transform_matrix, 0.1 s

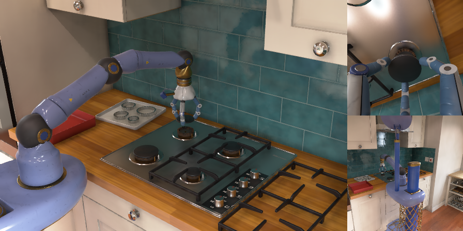R 694 -86 77, 0 0 -100, 86 50 0, 71, tips 0 -44 146, 37 21 146, -38 22 146. Base. Camera -596 -1206 882, 67 61 -42, 66 -75 -3
matrix: -0.504 0.864 0.000 0.694 0.864 0.504 0.000 -0.086 0.000 0.000 -1.000 0.077; gripper: 0.071; thumb: 0.000 -0.044 0.146; index: 0.037 0.021 0.146; middle: -0.038 0.022 0.146
base: 0.000 0.000 0.000

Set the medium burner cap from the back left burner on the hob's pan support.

matrix: -0.503 0.864 0.001 0.670 0.864 0.503 0.000 -0.113 -0.001 0.000 -1.000 0.078; gripper: 0.056; thumb: 0.000 -0.037 0.146; index: 0.031 0.018 0.145; middle: -0.031 0.018 0.145
